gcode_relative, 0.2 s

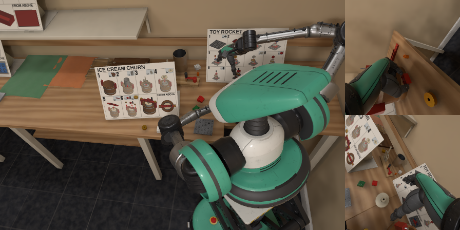R 457 -196 273, 0 0 -100, 100 0 0, 96, tips 15 -12 123, 21 106 124, 4 106 125, -13 107 122, -28 104 102. L 295 -276 46, 35 -36 -87, 72 69 0, 14, tips 16 -25 124, 15 -65 125, 7 -45 63, -10 -42 56, -22 -42 51. Base. Camera -219 371 1076, 57 -21 -79, -49 -86 -12

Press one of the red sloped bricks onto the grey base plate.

T2 G91 G1 X5.0 Y15.3 Z13.0 A0.0 B0.0 C4.3 S0.0
